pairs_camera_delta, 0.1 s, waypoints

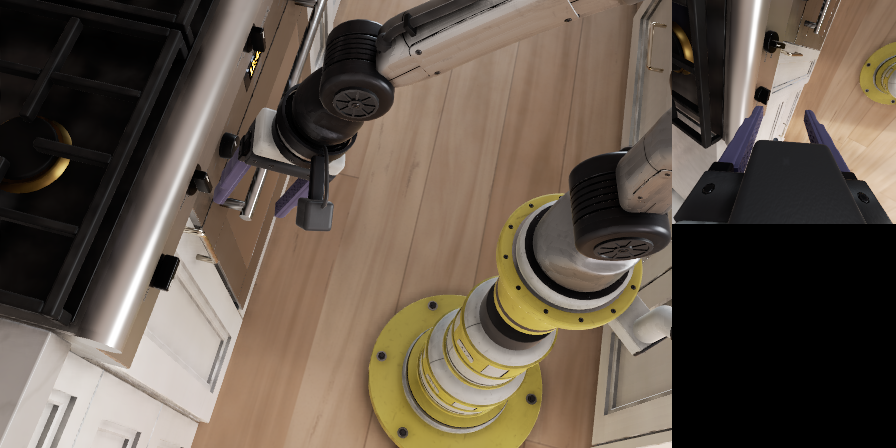R -87 -26 669, -44 37 82, 90 21 38, 56. Camera 1614, 0 -40 -92

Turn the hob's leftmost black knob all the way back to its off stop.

position x=-7 y=+19 z=+21 rotation rx=+18.2 ry=-21.5 rz=-21.1
